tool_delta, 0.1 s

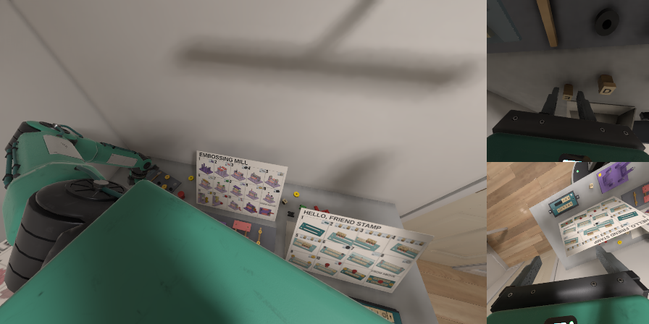R 529 331 37, 0 100 0, -88 0 48, 110. L -582 796 414, -39 84 -38, 70 0 -72, 36. Base. Head 29 52. Camera 825, 0 78 62, 100 0 0

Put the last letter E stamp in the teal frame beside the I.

R500500500 L500499504500500500500 B500500500
